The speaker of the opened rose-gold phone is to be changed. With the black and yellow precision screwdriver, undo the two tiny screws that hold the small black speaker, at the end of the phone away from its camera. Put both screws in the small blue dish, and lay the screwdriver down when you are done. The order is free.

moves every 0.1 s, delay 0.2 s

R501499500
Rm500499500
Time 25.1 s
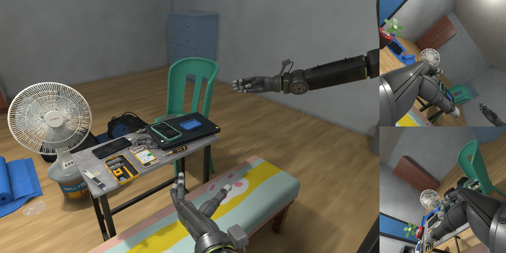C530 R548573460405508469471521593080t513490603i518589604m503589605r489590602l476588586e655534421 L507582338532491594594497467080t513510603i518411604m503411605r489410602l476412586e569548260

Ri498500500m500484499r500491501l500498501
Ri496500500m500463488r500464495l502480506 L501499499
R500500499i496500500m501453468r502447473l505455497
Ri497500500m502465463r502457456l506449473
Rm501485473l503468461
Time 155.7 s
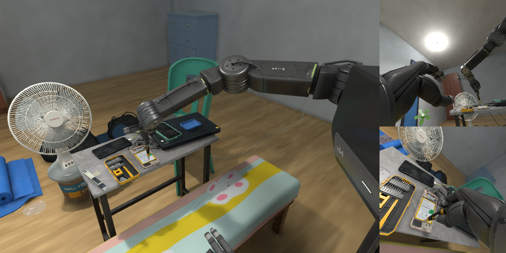C530 R458622434502600506464495593006t513530604i519548605m505549605r492536546l481535542e535554428 L515620332456518588543590502041t512487605i520434606m505434605r492466555l482467550e590611243

Rt502518493i498491497m500491496
Rt502519492i498491496
hold
hold
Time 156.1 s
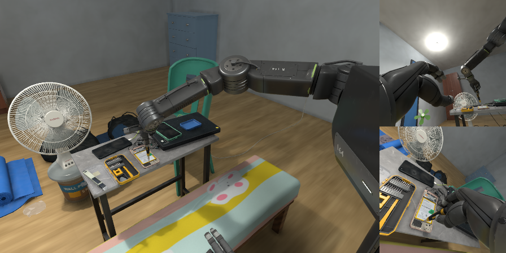C530 R458622434502600506464495593006t513530604i520548605m505549605r492536546l481535542e535554428 L515620332456518588543590502041t512487605i520434606m505434605r492466555l482467550e590611243

hold
hold
hold
R501501499500486500500e507493512
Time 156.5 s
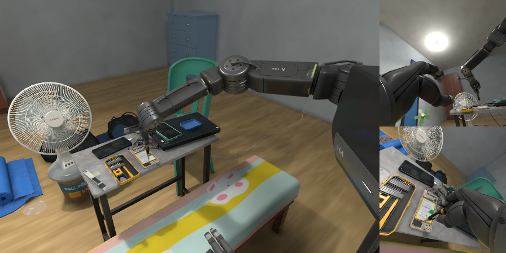C530 R458622434502600506464495593006t513530604i520548605m506549605r492536546l481535542e535554428 L515620332456518588543590502041t512487605i520434606m505434605r492466555l482467550e590611243

R501501499500471500500
R502501500500460500500
R503501500499457500500
R503501500499456500500t502518493m499490495e522493532
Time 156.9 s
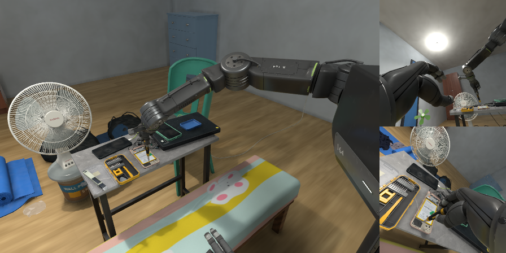C530 R457623434501600507447494585006t513530604i520548605m506549605r492536546l481535542e537552431 L515620332456518588543590502041t512487605i520434606m505434605r492466555l482467550e590611243

R502501500499455500500
R502501500499455500500
R502501500499455500500e518499520
R502502500499455500500
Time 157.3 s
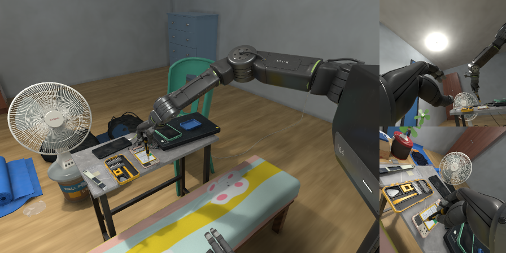C530 R458623434498600507412495548005t513531604i520548605m505549605r492536546l481535542e544549442 L515620332456518588543590502041t512487605i520434606m505434605r492466555l482467550e590610243

R502502500499455500500
R502501501499456501500
R501501502500456501500
R500501503500456502500
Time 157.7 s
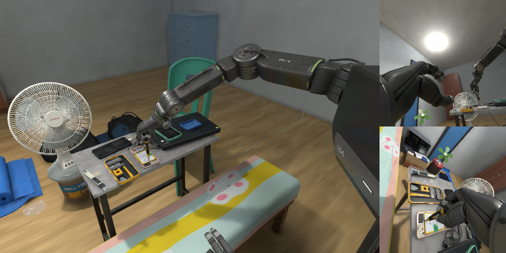C530 R458623433497600504400497498005t513530604i520548605m505549605r492536546l481535542e549549448 L515620332456518588543590502041t512487605i520434606m505434605r492466555l482467550e590611243

R501501502499455501500
R501501501499455501500
R502500500498457501500
R502497499498469501500
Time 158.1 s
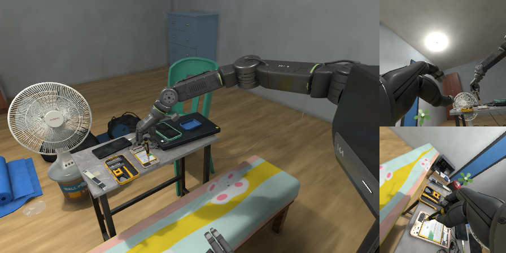C530 R458623434495600503410497456005t513530604i520548605m505549605r492536546l481535542e551558449 L515620332456518588543590502041t512487605i520434606m505434605r492466555l482467550e590611243

R502494499498486501500
R501494499500512501500e508490512
R501495499500535501500t501515494i498492497m500491495
R502497498500546501500t501513495m500492496
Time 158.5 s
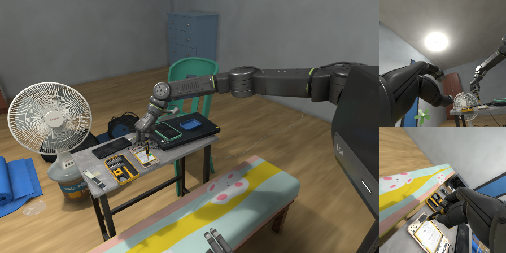C530 R458622434494600499433496426005t513530604i520548605m505549605r492536546l481535542e546564443 L515621332456518588543590502041t512487605i520434606m505434605r492466555l482467550e590611243

R503499497499548502500t501515494
R503499497499546502500t501518493i498490497m499490495
R502499497498545502500
R501498498499545502500
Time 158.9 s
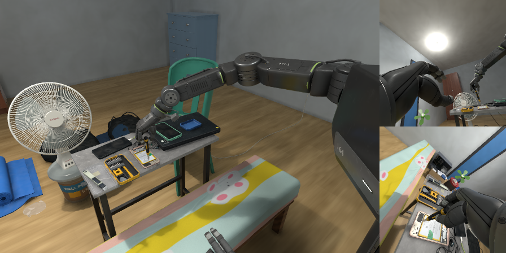C530 R458621434494600504408496462006t513530604i520548605m505549605r492536546l481535542e551556450 L515620332456518588543590502041t512487605i520434606m505434605r492466555l482467550e590610243

R500498499499549502500i498490496
R499497500500554502500e479496478
R498497500501558502500
R498497500501560502500
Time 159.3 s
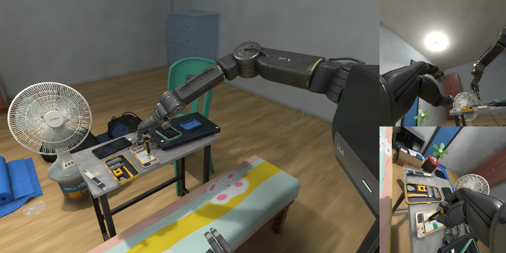C530 R459622433496600505401495513005t513530604i520548605m504549605r492536546l481535542e549547448 L515620332456518588543590502041t512487605i520434606m505434605r492466555l482467550e590610243

R499498499501560501500e468511456
R500500499501559501500
R502500498501545500500
hold
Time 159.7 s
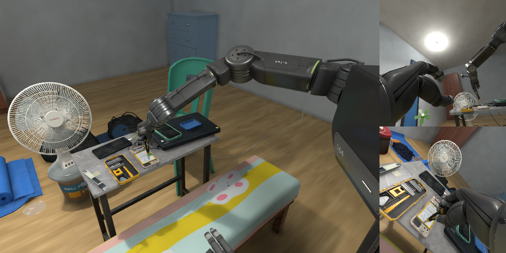C530 R457621434499600507437494577005t513530604i520548605m504549605r492536546l481535542e541548438 L515620332456518588543590502041t512487605i520434606m505434605r492466555l482467550e590611243

hold
R502500500500504499500t501513495i498493497m500493496
R501500500t501512496m501493497
hold
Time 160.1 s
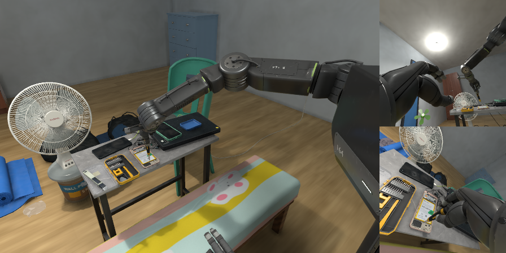C530 R458621434501600508462493592005t513530604i520548605m504549604r492536546l481535542e535552428 L515621332456518588543590502041t512487605i520434606m505434605r492466555l482467550e590611243

hold
hold
hold
hold
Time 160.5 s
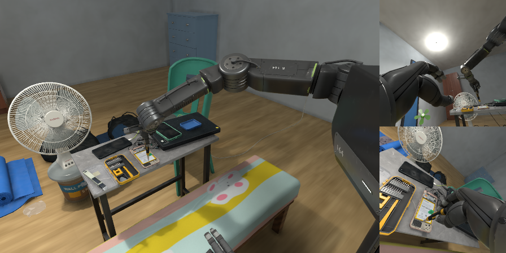C530 R458622434501600508464493593006t512529604i520548605m506549605r492536546l481535542e535552428 L515621332456518588543590502041t512487605i520434606m505434605r492466555l482467550e590611243

R502500500
R502501501
R502502501
R501502500
R501502500
R501502500
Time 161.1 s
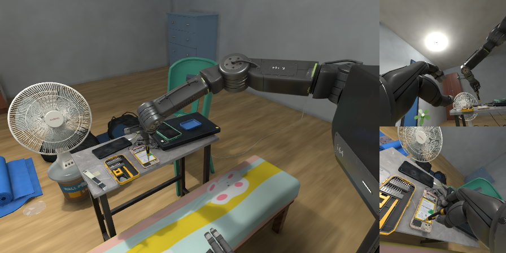C530 R458622434501600508464493593006t512529604i520548605m506549605r492536546l481535542e535552428 L515620332456518588543590502041t512487605i520434606m505434605r492466555l482467550e590611243

Rt502514495
Rt502516494m499492496
Rt502518493i498492497m499491496
Rt502519492i498491496m499490495
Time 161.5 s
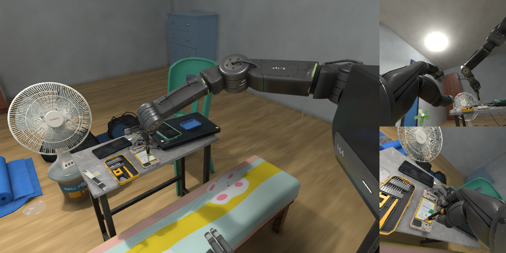C530 R458622434501600508464493593006t512529604i520548605m506549605r492536546l481535542e535553428 L515620332456518588543590502041t512487605i520434606m505434605r492466555l482467550e590611243

hold
hold
hold
hold
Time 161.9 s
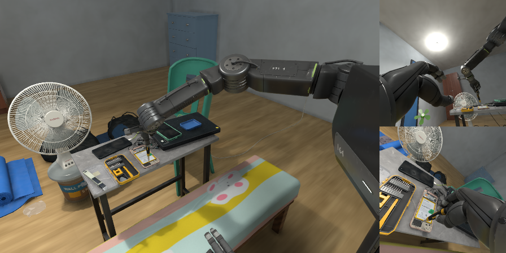C530 R458623434501600508464493593006t512530604i519548605m505549605r492536546l481535542e535553428 L515620332456518588543590502041t512487605i520434606m505434605r492466555l482467550e590611243

hold
R501501500500486500500
R501501500500471500500e513489526
R502501501500461500500
R503501501500457500500
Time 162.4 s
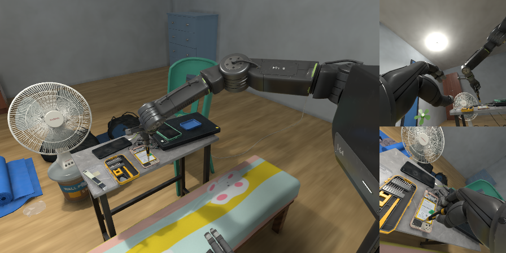C530 R458623434501600508457493590005t513530604i519548605m505549605r492536546l481535542e535553429 L515621332456518588543590502041t512487605i520434606m505434605r492466555l482467550e590611243

R503501501499456500500
R503501501499455500500
R502501501499455500500
R502501501499455501500
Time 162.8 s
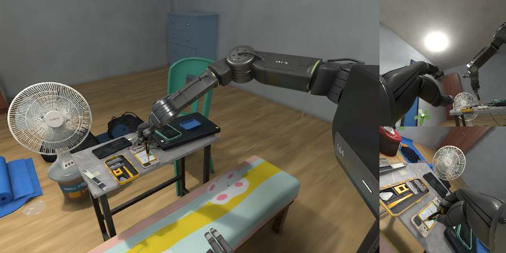C530 R458623434497600508420493559005t513531604i519548605m505549605r492536546l481535542e542549440 L515620332456518588543590502041t512487605i520434606m505434605r492466555l482467550e590610243

R502501501499455500500
R502501502499455500500
R500501502500456501500
R499501503500457502500
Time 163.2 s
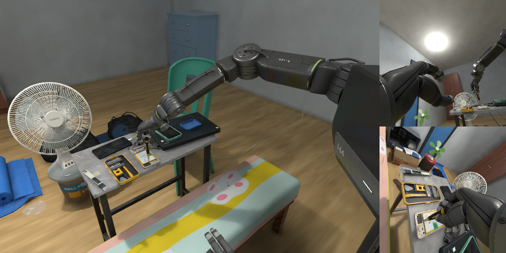C530 R458623434495600505401495511005t513531604i519548605m505549605r492536546l481535542e549549448 L515620332456518588543590502041t512487605i520434606m505434605r492466555l482467550e590610243

R499501502499457502500
R500501503499456501500
R500501502499455501500
R500500501498456501500
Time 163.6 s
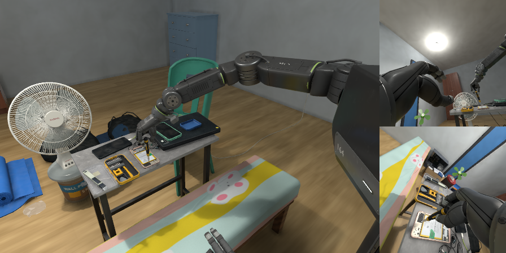C530 R458623434494600503405495469005t513531604i520549605m505549605r492536546l481535542e551555450 L515620332456518588543590502041t512487605i520434606m505434605r492466555l482467550e590611243

R501497498498468501500
R502494498498484501500
R502494499500510500500
R502495500501533500500t501512496i499493497m500492496e523481529
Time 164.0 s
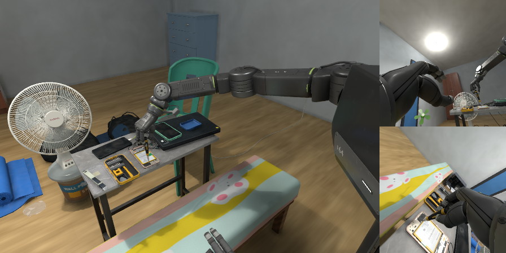C530 R457622435493600498432494427005t513531604i520549605m505549605r492536546l481535542e546564443 L515621332456519588543590502041t512487605i520434606m505434605r492466555l482467550e590611243

R503497499501545500500t500511496e521469529
R503498497500547501500t501513495i499492497
R503499496499545501500t501517494i498491497m499491495
R503500496499544501500t501518493m499490495e498473499
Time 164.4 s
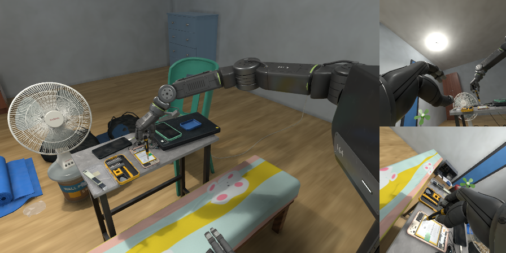C530 R457621435494600503411496454006t513530604i520548604m505549605r492536546l481535542e550560449 L515620332456518588543590502041t512487605i520434606m505434605r492466555l482467550e590611243

R502499497499543501500i498491497e496489497
R500498498500546502500i498490496
R499497499501552502500
R498497499501557502500e476503475
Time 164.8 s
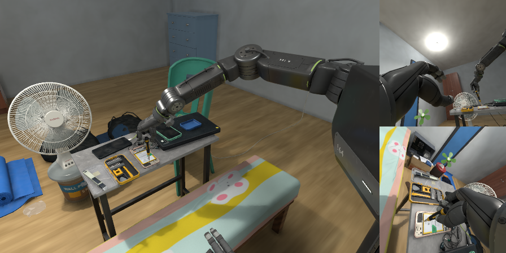C530 R458622434496600505400496502005t513530604i520548605m504549604r492536546l481535542e551550450 L515620332456518588543590502041t512487605i520434606m505434605r492466555l482467550e590611243

R498497499502560501500
R499498499502560500500e466505455
R499500499502560500500
R501500498502550500500
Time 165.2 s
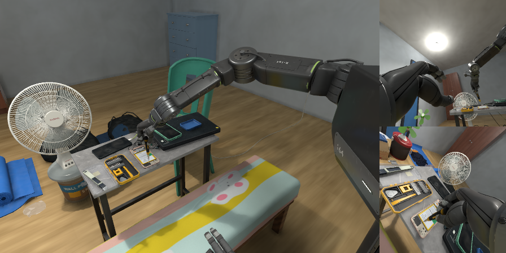C530 R458621434498600507421494561005t513530604i520548605m504548604r492536546l481535542e545550443 L515620332456518588543590502041t512487605i520434606m505434605r492466555l482467550e590611243

R502500497501532500500
hold
Rt501515494i498492497m500492496
R502500500t501512496i498494498m500494497
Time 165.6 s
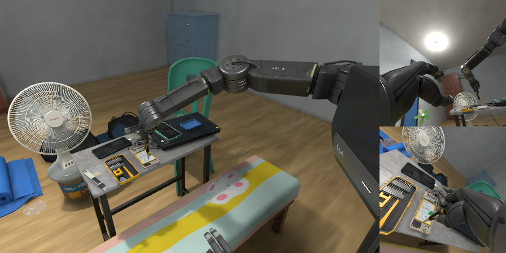C530 R457621434502600508461493592005t513530604i520548605m504548604r492536546l481535542e536554429 L515621332456518588543590502041t512487605i520434606m505434605r492466555l482467550e590611243

hold
hold
Ri499493497
hold
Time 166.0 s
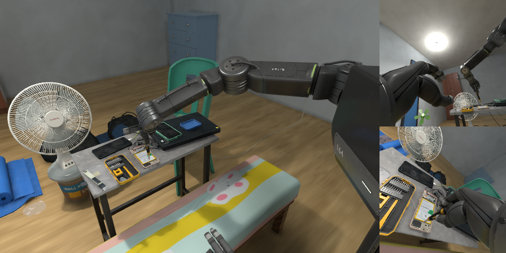C530 R457622434502600508464493593006t513530604i520549605m504549604r492536546l481535542e535554428 L515620332456518588543590502041t512487605i520434606m505434605r492466555l482467550e590611243

hold
R500499498
R498500496
hold
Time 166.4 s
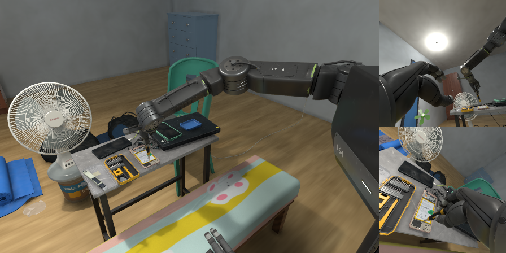C530 R458622434502600508463493593006t513530604i520548605m504549604r492536546l481535542e535554428 L515620332456518588543590502041t512487605i520434606m505434605r492466555l482467550e590611243

hold
hold
hold
hold
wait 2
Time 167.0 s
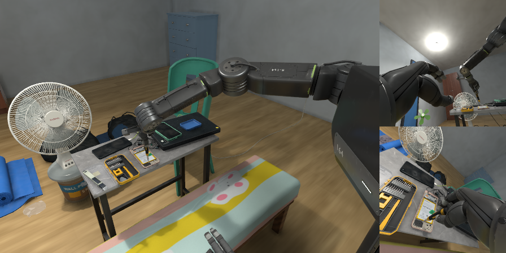C530 R457622433502600508464493593006t513530604i520548605m504549604r492536546l481535542e534555426 L515620332456518588543590502041t512487605i520434606m505434605r492466555l482467550e590611243

R502500500
R503500501
R503501501
R502501501
R502502500
R501502500
hold
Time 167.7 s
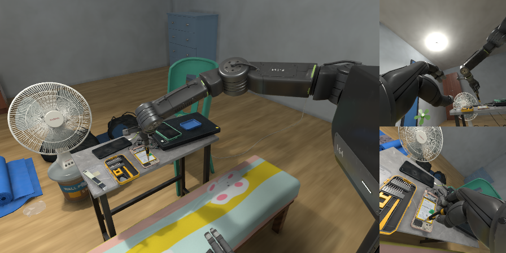C530 R457622433502600508464493593006t513530604i520548605m504549604r492536546l481535542e535555427 L515620332456518588543590502041t512487605i520434606m505434605r492466555l482467550e590611243

Rt500514495i498493498
Rt500516494i498492497m501493497
Rt501518493i498491497m500492496
Ri498490496m500491496
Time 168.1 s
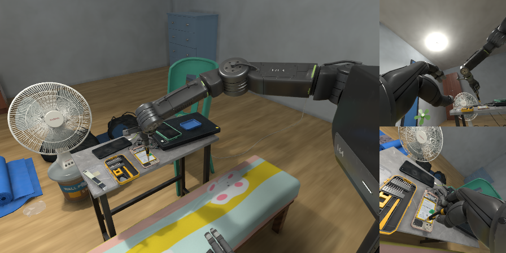C530 R457623433502600508464493593006t513530604i520548605m504549604r492536546l481535542e535555427 L515620332456518588543590502041t512487605i520434606m505434605r492466555l482467550e590611243

hold
hold
hold
hold
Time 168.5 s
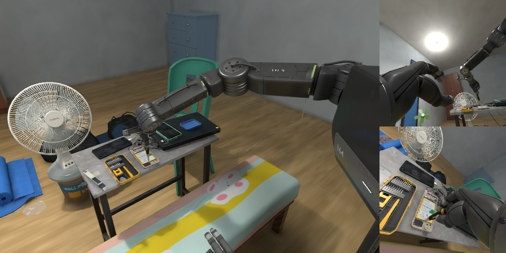C530 R457623433502600508464493593005t512530604i520548605m505549604r492536546l481535542e535555427 L515620332456518588543590502041t512487605i520434606m505434605r492466555l482467550e590611243

hold
R502501500500486499500e506492512
R503501500500472499500
R504501500500461500500
R504501500499457500500
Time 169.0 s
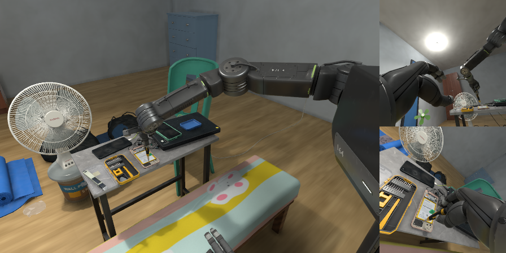C530 R457623433502600509460493592005t512530604i520548605m505549604r492536546l481535542e535555428 L515621332456518588543590502041t512487605i520434606m505434605r492466555l482467550e590611243

R504501500499455500500e524492536
R504501500499455500500e525493531
R504501501499455500500e522494527
R504501501499455500500e520497523
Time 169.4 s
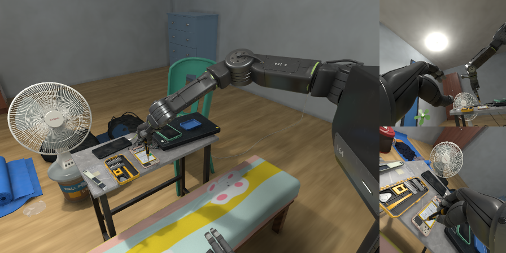C530 R458623433499600509424493564005t512530604i520548605m505549605r492536546l481535542e542551440 L515620332456518588543590502041t512487605i520434606m505434605r492466555l482467550e590611243

R504502501499455500500e518498518
R503502502499455500500
R502501503500456501500
R501501504500457501500
